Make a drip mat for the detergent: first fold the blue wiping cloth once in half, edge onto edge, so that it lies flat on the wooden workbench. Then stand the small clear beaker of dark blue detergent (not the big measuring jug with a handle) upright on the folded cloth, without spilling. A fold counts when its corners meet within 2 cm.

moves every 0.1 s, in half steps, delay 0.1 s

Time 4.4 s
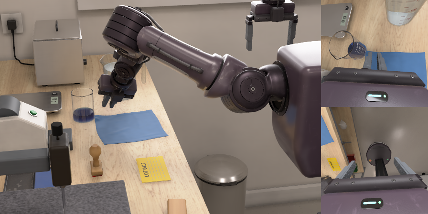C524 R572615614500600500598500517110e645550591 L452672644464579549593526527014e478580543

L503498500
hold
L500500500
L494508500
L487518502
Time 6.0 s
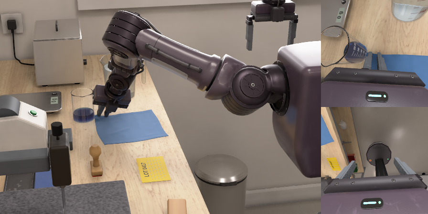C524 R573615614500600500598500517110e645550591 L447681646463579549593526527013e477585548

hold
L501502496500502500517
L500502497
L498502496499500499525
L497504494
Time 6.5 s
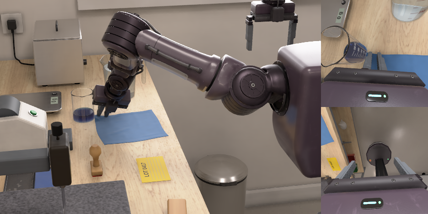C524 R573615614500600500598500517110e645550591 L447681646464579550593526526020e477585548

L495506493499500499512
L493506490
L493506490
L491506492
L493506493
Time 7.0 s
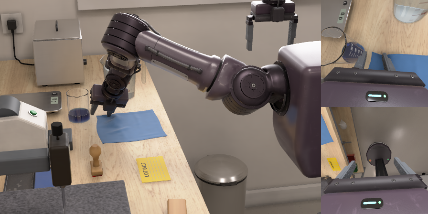C524 R573615614500600500598500517110e645550591 L446680646465579550593525526044e476585546

L495504493
hold
L498506493
hold
hold
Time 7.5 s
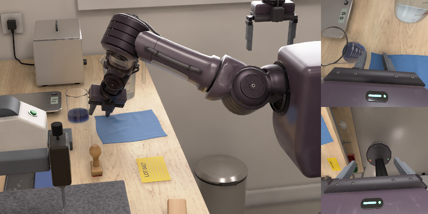C524 R573615614500600500598500517110e645550591 L445680646465579550593524526044e476586546

L501494496499500501500
L500490492499500501495
L506484484
L514478472497500500494
L515480463493498490500
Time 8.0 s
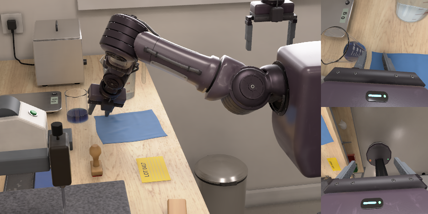C524 R572615614500600500598500517110e645550591 L445679644465579550593525526044e476585544

L511492456488498481500
L504502455485498475500
L499506453483498474500
L501504455483498474500
L504506457485498475500
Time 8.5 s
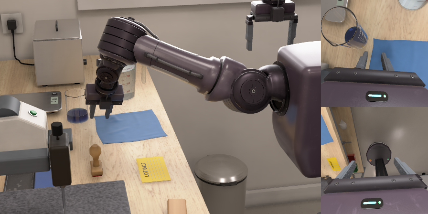C524 R572615614500600500598500517110e645550591 L446678633479589540596511525038e475585537

L506510467489500485500
L505518477495500493500
L502518486e499504507
L501516493
hold
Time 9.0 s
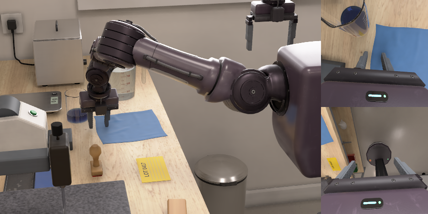C524 R572615614500600500598500517110e645550591 L447682625491594532597501526038e475586536

hold
L503502497
hold
L503502497500500500491
L507502498
L511502500499500501481
L514502499
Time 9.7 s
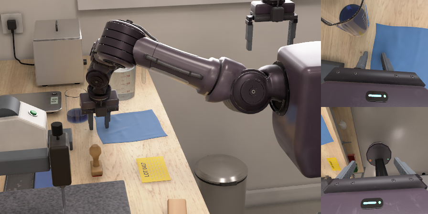C524 R572615614500600500598500517110e645550591 L447682626490594533597501526038e475586536

L513502498500500500477
L511502500500500500500
L511502500499500501495
L513502498499500501495
L513502498
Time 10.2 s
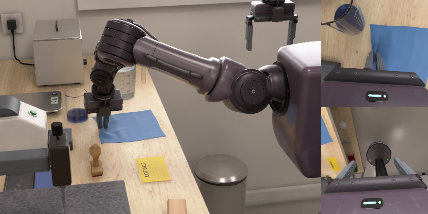C524 R572615614500600500598500517110e645550591 L450682626490594532597502526007e475586537

L510502498
L507502498
L506504497
hold
hold
L504488498498500509500
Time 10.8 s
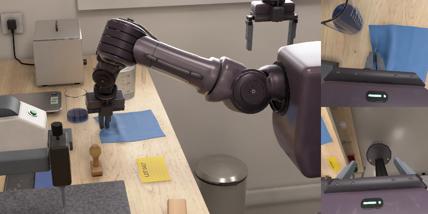C524 R572615614500600500598500517110e645550591 L451682627490594532597502526007e475586537

L508476500495502517500
L514470502495502526500
L520474502496502531500
L524476503499502534500
L527480503499502534500
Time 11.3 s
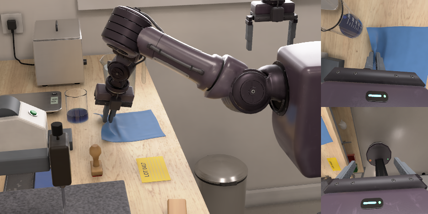C524 R573615614500600500598500517110e645550591 L454677627470591529594523524007e478580540

L536486508500502533500
L546492509500502530500
L556494513499502521500
L563498514499502513500
L563500514499500507500e511510548
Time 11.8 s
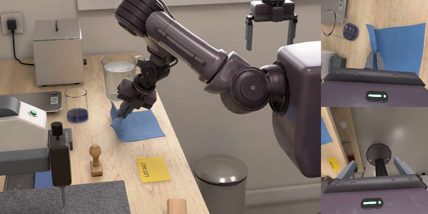C524 R572615614500600500598500517110e645550591 L466675630449581530586547522007e485572552

L561500513499500504500e499526540
L557504512e500526538
L553508513e506520541
L546512509e512514541
L539514508e516508536
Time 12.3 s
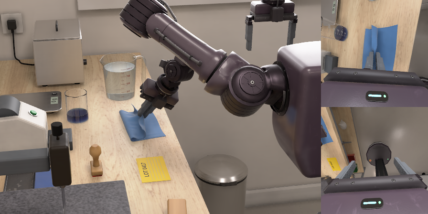C524 R572615614500600500598500517110e645550591 L481676634447579529584549522007e487577563

L531514507e508516529
L524514503e501522523
L514510499e498520514
hold
hold
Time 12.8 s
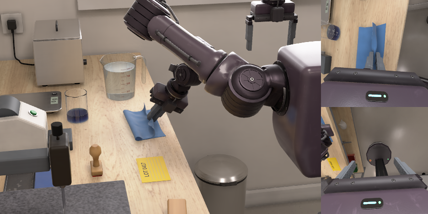C524 R572615614500600500598500517110e645550591 L487680636446579529584549522007e488580569

hold
hold
hold
L503496497
hold
L503496497
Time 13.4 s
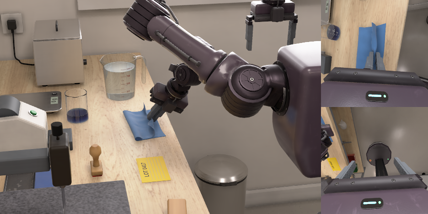C524 R572615614500600500598500517110e645550591 L487680636447579529585549522007e488580569

hold
hold
hold
hold
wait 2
L501496501503500494513
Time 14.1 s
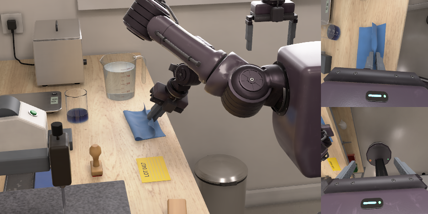C524 R572615614500600500598500517110e645550591 L487680636447579529585549522007e488580569

L500494503505498486500
L501494501508498480500
L504498498508500480500
L506500500504500487500
L508500500
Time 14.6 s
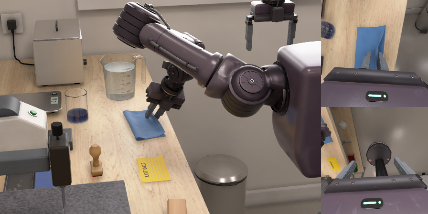C524 R572615614500600500598500517110e645550591 L487679636458585533590535524020e482582560

L519498503501500496500
L527498506502500491500
L530500506504500490500
L531498504504500490503
L524484503502500489500
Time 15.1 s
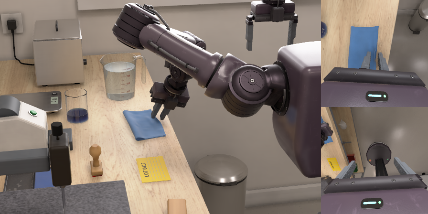C524 R573615614500600500598500517110e645550591 L493680638464587534593528525020e482583560

L517468502504500487504
L513458501504500487500
L511458500504502487500
L507474498
L503490500500500497500
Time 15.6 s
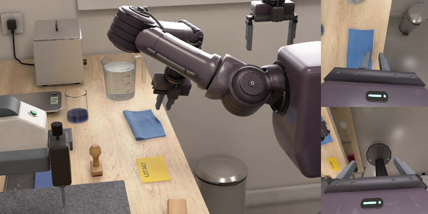C524 R572615614500600500598500517110e645550591 L497671639475589538595517525024e480583554

hold
hold
L503498497
hold
hold
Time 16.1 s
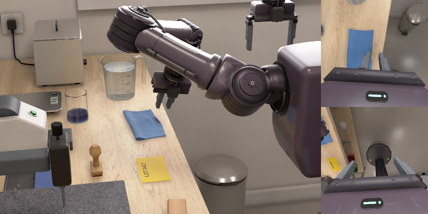C524 R572615614500600500598500517110e645550591 L497671639475590537595516525024e479583553

hold
hold
L484490496503494500507
L462482495506488500522
L439472493508484500500
L422464491510480498537
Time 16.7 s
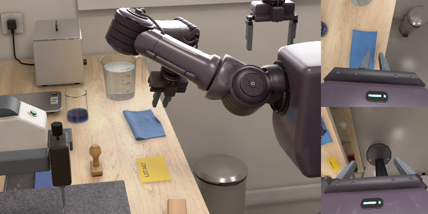C524 R573615614500600500598500517110e645550591 L492669638474589538594515530024e478584550

L412458490510476498500
L407458488510474498534e484530461
L407456488511474500500
L407456488511474500521
L407456488511474500500
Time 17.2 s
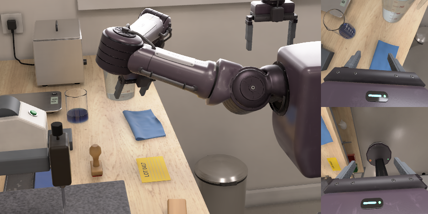C524 R572615614500600500598500517110e645550591 L468659636467586540586509551078e473592538

L407458488511474500517
L410462491511476500500
L416468494510476498503
L435494503506484500500
L455520513504492501500
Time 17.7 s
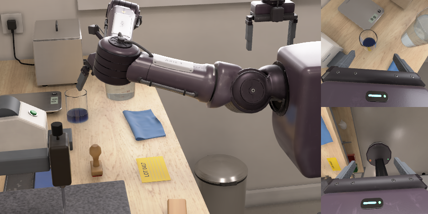C524 R572615614500600500598500517110e645550591 L442649634460582540571501570110e472594533

L472532515
L482530514
L493516507
hold
hold
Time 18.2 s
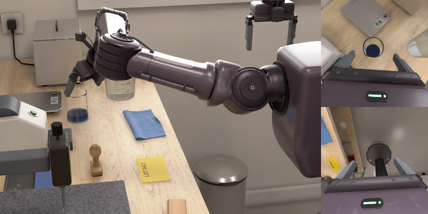C524 R572615614500600500598500517110e645550591 L434656638458582539569500573110e473594537

hold
hold
L494512503
L486528509500500500493
L481538515
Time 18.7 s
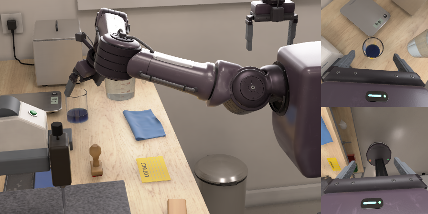C524 R572615614500600500598500517110e645550591 L433657638458582540569500573110e473594537

L478540518500500500491
L481538518
L485536516501500501491
L485530513501500501491
L488524510500500500491
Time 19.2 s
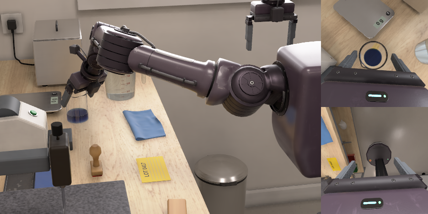C524 R572615614500600500598500517110e645550591 L428668644458582539568500573097e474593545

L495512506
hold
hold
L503496497501500501491
hold
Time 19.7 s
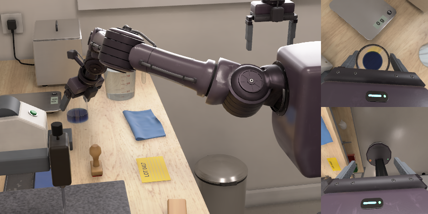C524 R572615614500600500598500517110e645550591 L426672646458582539568500573088e474594548

L503498497500500500491
hold
L501496499500500500491
hold
L503496497500500500491
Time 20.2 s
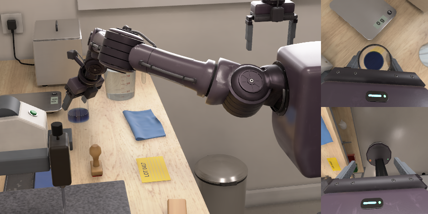C524 R572615614500600500598500517110e645550591 L425672645458582539568500573069e474594548

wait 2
L504496498
L504494498
L507482498
L511468497
L520460494501502501500
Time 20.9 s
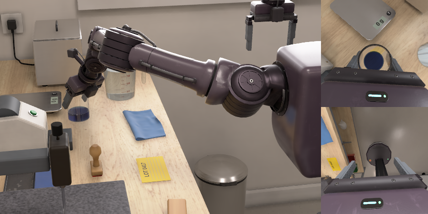C524 R572615614500600500598500517110e645550591 L426670646458582539568500573069e474593548

L531458490501504501500
L551470489500506500500
L569484487500508500500
L580492487500512500500
L584496485500514500500e492520476
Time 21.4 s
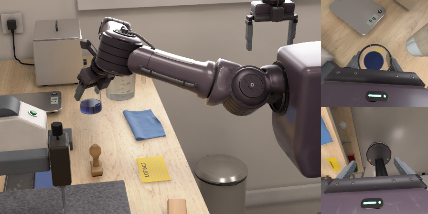C524 R572615614500600500598500517110e645550591 L439663643460581542573500569069e473593541

L586498484500514500500
L586498484499512499500
L587496485499512499500
L587496485500514500500
L581500485500512500500
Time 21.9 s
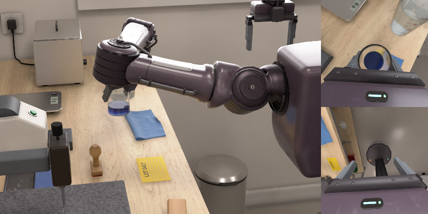C524 R572615614500600500598500517110e645550591 L462663639466582546581500559069e472597535

L574502487500510500500
L559510489500508500500
L541518491500506500500
L527526495
L518528495
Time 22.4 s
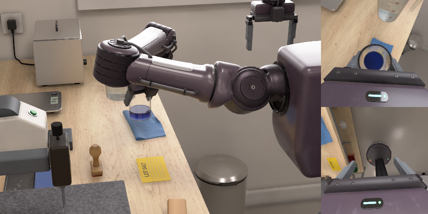C524 R572615614500600500598500517110e645550591 L477666637469582549585501553069e472597535

L513524495
L510516495
L506506497
hold
hold
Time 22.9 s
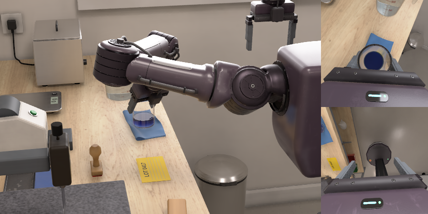C524 R572615614500600500598500517110e645550591 L479671636469581549585500553069e472597536

L501498499500500500521
hold
hold
hold
hold
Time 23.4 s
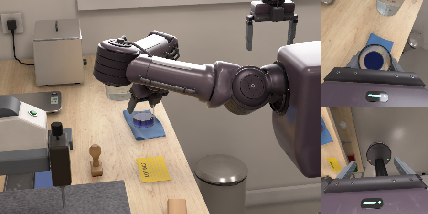C524 R572615614500600500598500517110e645550591 L479671636469582549585500553077e472597536

hold
L505492494500500500506
L509480487
L515466478500500500511
L519454474
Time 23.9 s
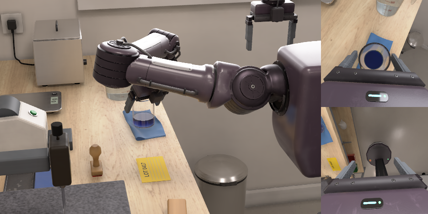C524 R572615614500600500598500517110e645550591 L480669635469582549585500552103e471598535

L520444469500500500503
L521438468
L521434468
L520434469
L517442475e508470491
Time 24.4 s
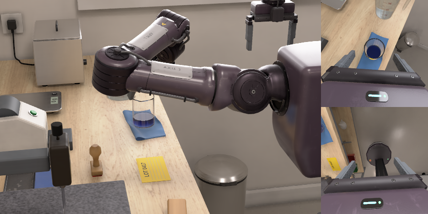C524 R572615614500600500598500517110e645550591 L485653627470582549585500552110e471599529

L513456482e509462490
L508472488e507474493
hold
L503498497
L501498499
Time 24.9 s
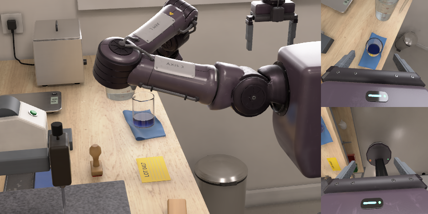C524 R572615614500600500598500517110e645550591 L488645623470582549585500552110e473594527

hold
hold
hold
hold
hold
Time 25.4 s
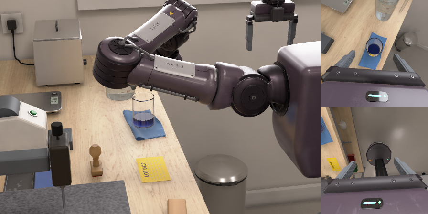C524 R572615614500600500598500517110e645550591 L487645623470582549585500552110e473594527

hold
hold
hold
hold
hold
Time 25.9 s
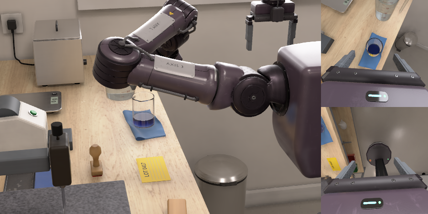C524 R572615614500600500598500517110e645550591 L487645624470582549585500552110e473594527

done
